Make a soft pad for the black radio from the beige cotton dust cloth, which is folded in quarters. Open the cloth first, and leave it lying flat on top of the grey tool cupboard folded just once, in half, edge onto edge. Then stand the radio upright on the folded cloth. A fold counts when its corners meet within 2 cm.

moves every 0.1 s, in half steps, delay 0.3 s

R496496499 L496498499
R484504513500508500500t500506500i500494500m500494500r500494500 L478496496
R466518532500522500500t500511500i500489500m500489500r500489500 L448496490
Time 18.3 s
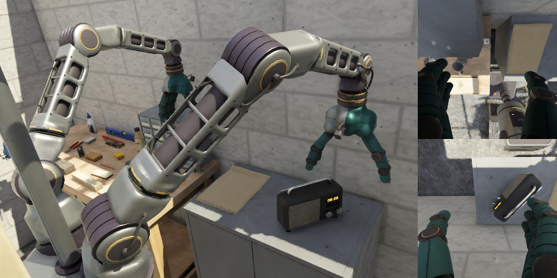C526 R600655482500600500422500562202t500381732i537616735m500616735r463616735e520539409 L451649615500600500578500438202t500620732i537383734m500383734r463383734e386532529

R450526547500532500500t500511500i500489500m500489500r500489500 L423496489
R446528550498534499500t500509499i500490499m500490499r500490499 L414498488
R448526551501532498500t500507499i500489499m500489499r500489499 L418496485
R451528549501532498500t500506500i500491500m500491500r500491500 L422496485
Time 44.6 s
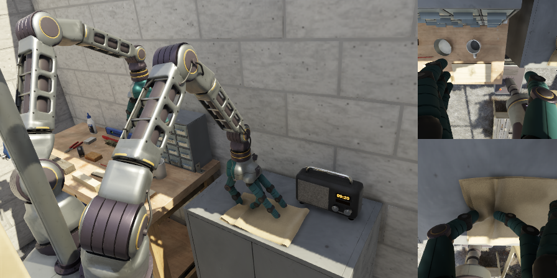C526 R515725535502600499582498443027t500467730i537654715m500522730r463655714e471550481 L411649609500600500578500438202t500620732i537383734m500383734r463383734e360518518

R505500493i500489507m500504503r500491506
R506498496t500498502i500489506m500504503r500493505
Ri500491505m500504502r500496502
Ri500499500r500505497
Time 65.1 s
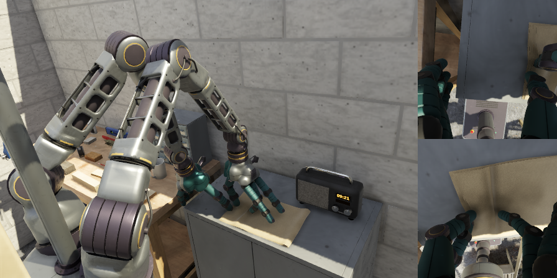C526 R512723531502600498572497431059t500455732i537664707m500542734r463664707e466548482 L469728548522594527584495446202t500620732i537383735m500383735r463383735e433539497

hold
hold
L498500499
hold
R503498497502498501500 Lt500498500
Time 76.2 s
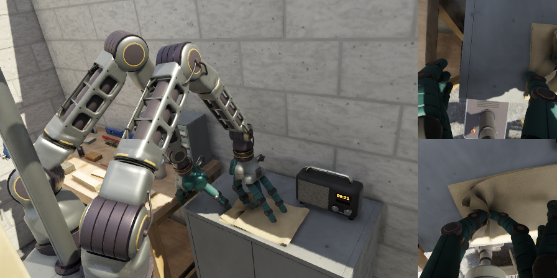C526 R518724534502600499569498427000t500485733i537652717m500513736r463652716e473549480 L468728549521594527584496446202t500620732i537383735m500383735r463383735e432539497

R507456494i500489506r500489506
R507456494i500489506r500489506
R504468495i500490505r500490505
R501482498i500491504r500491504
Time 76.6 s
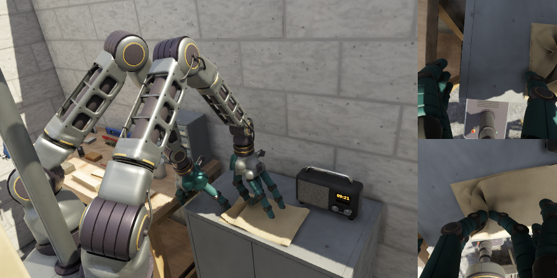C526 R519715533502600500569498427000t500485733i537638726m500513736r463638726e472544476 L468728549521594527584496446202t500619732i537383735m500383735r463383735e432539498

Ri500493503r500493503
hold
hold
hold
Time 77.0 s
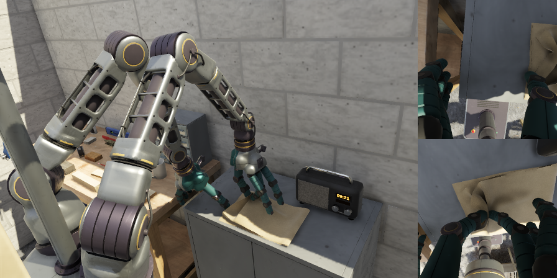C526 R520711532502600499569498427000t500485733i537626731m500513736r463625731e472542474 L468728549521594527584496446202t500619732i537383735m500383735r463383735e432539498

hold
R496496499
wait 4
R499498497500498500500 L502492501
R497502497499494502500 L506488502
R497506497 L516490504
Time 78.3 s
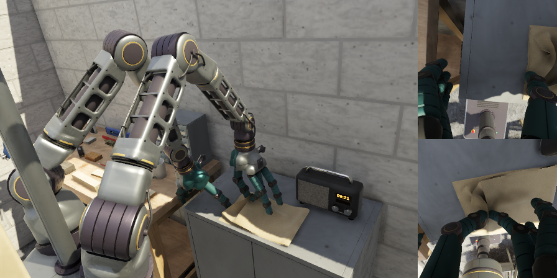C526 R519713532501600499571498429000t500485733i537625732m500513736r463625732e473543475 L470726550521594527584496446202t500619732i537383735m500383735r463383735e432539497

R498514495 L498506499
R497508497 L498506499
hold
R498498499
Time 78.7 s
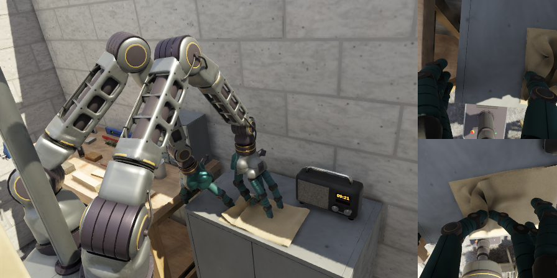C526 R520717531501600499571498429000t500485733i537625732m500513736r463625732e474545476 L472728550522594527584496446202t500620732i537383735m500383735r463383735e433540498

hold
Lt500499501
Rt500508495i500508496m500485492r500508496
Rt500489498i500522488m500507497r500522488
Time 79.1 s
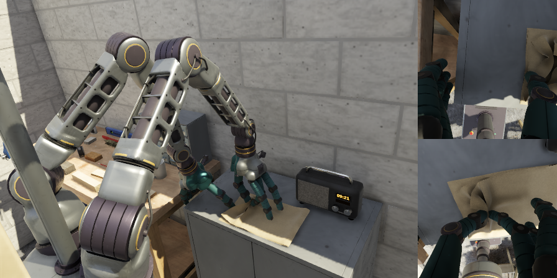C526 R519718531501600499571498429000t500485733i537625732m500513736r463625732e474546476 L473728551523594526584495446202t500620731i537383735m500383735r463383735e432540500

Rt500477499i500530482m500523499r500530482
Rt500473500m500527500 Lt500498501
Rt500481500i500518487r500518487
Rt500491500i500511491m500508500r500511491
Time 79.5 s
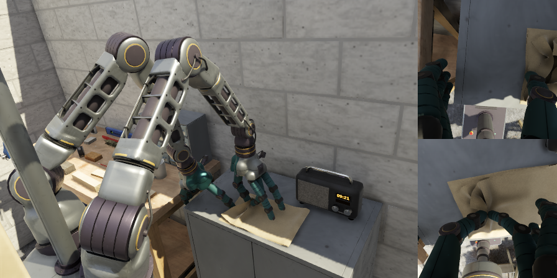C526 R519718531501600499571498429015t500477731i537646721m500520734r463646721e474546476 L473728551523594526584494446202t500620732i537383735m500383735r463383735e432540500

Lt500498501
hold
Lt500497501
R498494499
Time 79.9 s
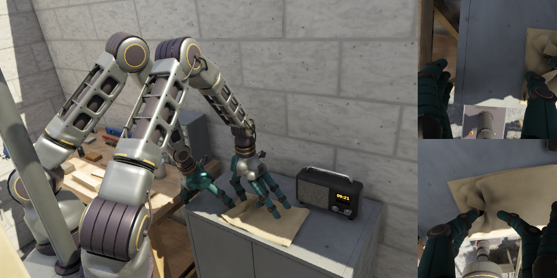C526 R519718531501600499571498429052t500458732i537663707m500539734r463663707e474546476 L473728551523594526584494446202t500620732i537383735m500383735r463383735e432540500

R496492499
R494492500
R491494501
R487494501
R485494501
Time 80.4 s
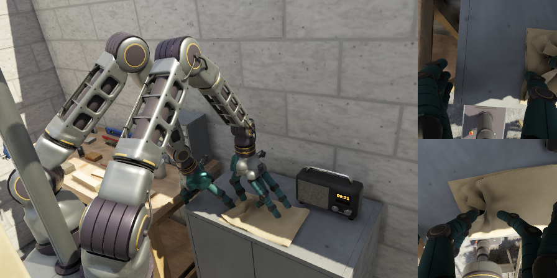C526 R519717531501600499571499429052t500458732i537664707m500539734r463664707e473545476 L473728550523594526584494446202t500620732i537383735m500383735r463383735e432540500

R482496502
R482498502
R482498502
R485498501
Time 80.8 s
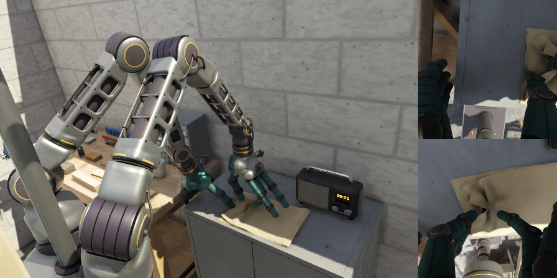C526 R516717532501600499571499429052t500458732i537664707m500539734r463664707e472544476 L473728550523594526584494446202t500620732i537383735m500383735r463383735e432540500

R487498501 Lt500497501
hold
R496498500
hold
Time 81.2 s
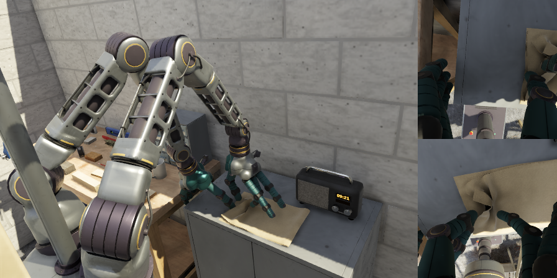C526 R513717532501600499571498429052t500458732i537664707m500539734r463664707e470544477 L473728550523594526584494446202t500620732i537383735m500383735r463383735e432540500

R498498499
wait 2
R502510494
R506522490
R506526490
R502520494 Lt500496501
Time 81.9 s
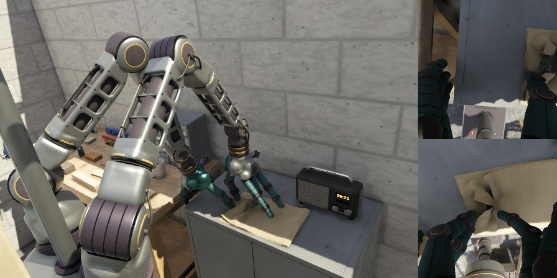C526 R513718533501600499571498429052t500458732i537664707m500539734r463664707e470545477 L473728550523594526584494446202t500620732i537383735m500383735r463383735e432540500

R499516497
R499514497
hold
R498500499
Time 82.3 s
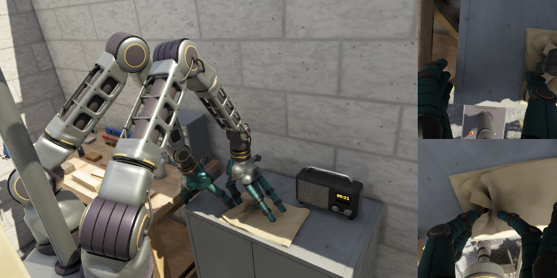C526 R514723531501600499571498429052t500458732i537664707m500539734r463664707e472548479 L473728550523594526584494446202t500619732i537383735m500383735r463383735e432540500

Lt500497502
hold
hold
Rt500502500m500498500
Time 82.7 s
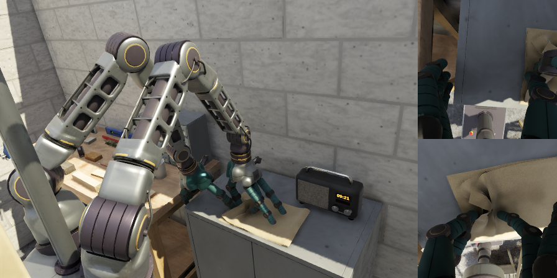C526 R514725531501600499571499429052t500459732i537664707m500539734r463664707e473549479 L473728550523594526584495446202t500619731i537383735m500383735r463383735e432540500

R501498496t500507500m500493500
R505500491t500511500m500489500 Lt500498501
R508500490t500511500m500489500
R505498491t500503500m500494500
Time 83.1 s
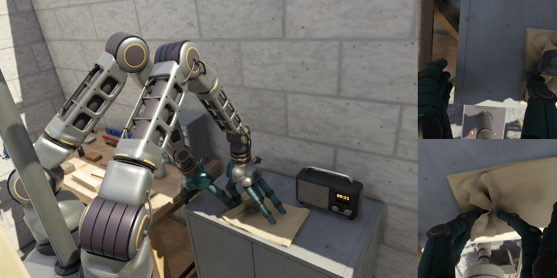C526 R514725531501600499571499429048t500460732i537664707m500537734r463664707e473548479 L473728550523594526584494446202t500619732i537383735m500383735r463383735e432540500

R505500491t500505499i500497502m500493498r500497502
R505500493t500510497i500491508m500486495r500490508
R505500493t500514495i500490508m500481493r500490508 Lt500497501
R505498493t500512496i500490508r500490508
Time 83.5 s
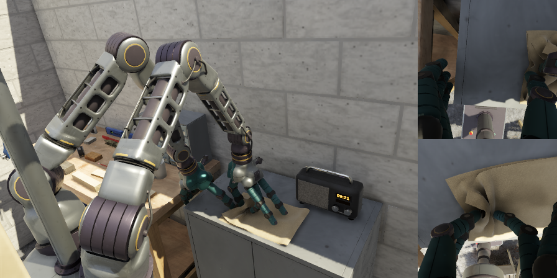C526 R515725530501600499571499429032t500467732i537664707m500528734r463664707e474548478 L473728551523594526584494446202t500620732i537383735m500383735r463383735e432540500

R503498493t500509498i500490508m500490497r500490507
R503498493t500506499i500489507r500489507
R503500493t500505499i500489507m500495499r500489507 Lt500497501
R503498493t500504500i500490506m500496500r500489507
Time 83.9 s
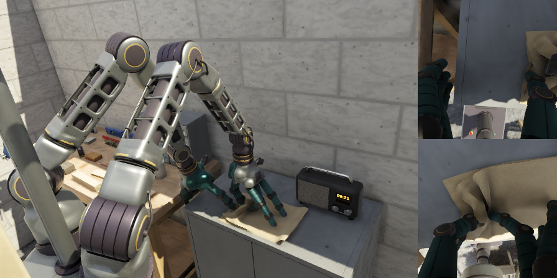C526 R517725529501600499571499429002t500480728i537651718m500511728r463650718e474548478 L473728550523594526584494446202t500620732i537383735m500383735r463383735e432540500

R501498496t500502500i500489506m500499501r500489506
Rt500501501i500489506m500501502r500489506
Rt500500501i500491504m500502502r500489506
Rm500503502r500494503
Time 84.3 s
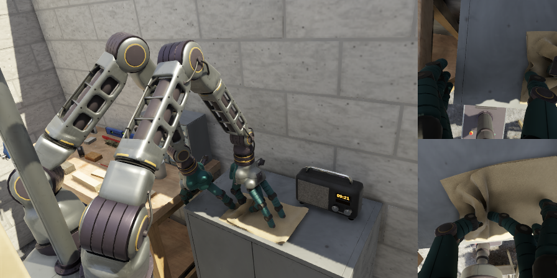C526 R517725528501600499571499429002t500480729i537639725m500511730r463638725e475548478 L473728550523594526584494446202t500620732i537383735m500383735r463383735e432540500

R499500497t500499501i500503498m500503501r500503498
Ri500510495m500503501r500511494
Ri500514492m500503501r500515492 Lt500496502
Rt500498501i500514492m500503501r500515491
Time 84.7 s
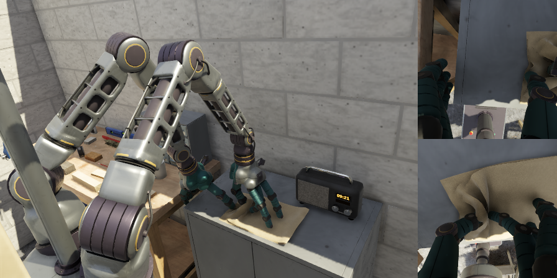C526 R517725528501600499571499429005t500480730i537628730m500513732r463627731e475548478 L473728550523594526584495446202t500620732i537383735m500383735r463383735e432541500

Ri500514491r500514492
Rt500502500m500497499
Rt500507498i500499501m500490496r500499501
Rt500510497i500489507m500485494r500493505
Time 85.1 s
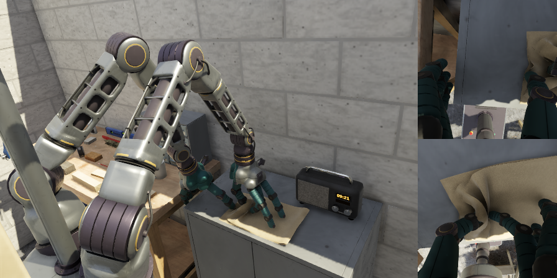C526 R518725528501600499571499429007t500480730i537644721m500515732r463644721e475548478 L473728550523594526584494446202t500620732i537383735m500383735r463383735e432540500

Rr500491506
Rt500509497i500489507m500487495r500490506
Ri500489506r500491505
R499496497i500489506r500492505
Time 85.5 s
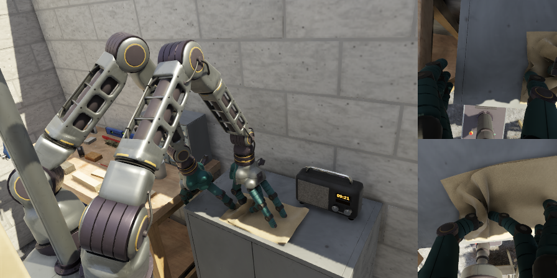C526 R517725528501600499571499429002t500482730i537643723m500512731r463646721e475548478 L473728550523594526584494446202t500620732i537383735m500383735r463383735e432540500

R501492498r500492504
R501482496i500494503
R501470496t500509497m500486495r500496502
R504460495i500497501r500495502
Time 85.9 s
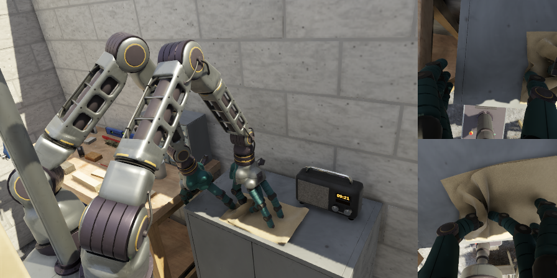C526 R517725528501600499571499429002t500482730i537630730m500512732r463635728e475548477 L473728550523594526584494446202t500619732i537383735m500383735r463383735e432540500

R504456495t500510496m500486494 Lt500497501
R507456494m500486494
R507458494t500511496r500498501
R504470495
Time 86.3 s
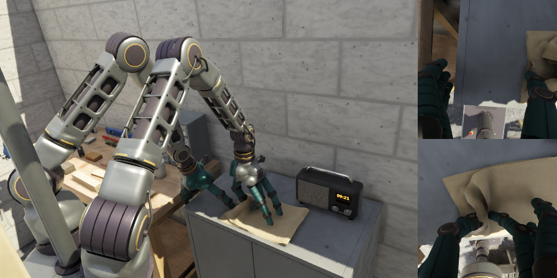C526 R518718527501600499571499429001t500482731i537624732m500512732r463626732e474543474 L473728550523594526584494446202t500619732i537383735m500383735r463383735e432540500

hold
Rm500485494
hold
R498496499
